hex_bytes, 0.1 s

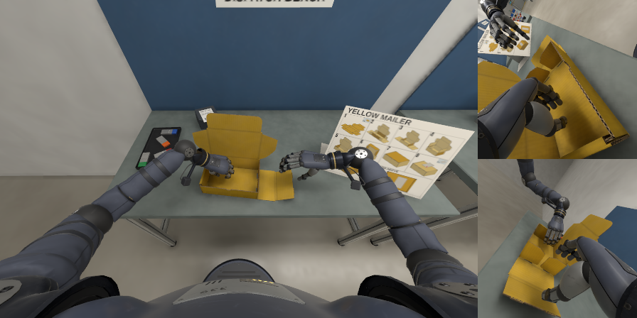R 207 525 342, -48 87 8, -86 -49 14, 78, tips 15 1 125, 21 93 126, 4 94 125, -13 94 122, -28 95 106. L -73 598 382, 3 97 25, -99 0 13, 22, tips 15 -28 124, 21 -65 125, 4 -66 125, -13 -66 122, -27 -68 109. Base. Head 0 52. Camera 646, 0 78 62, 100 0 0

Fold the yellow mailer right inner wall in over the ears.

7FF73C8B78008008006187FE8288038007C78058007CF8007FF7CB7FF8027C180E800800800800800800C32800800800800800800800800800800800800800800800800800800800800
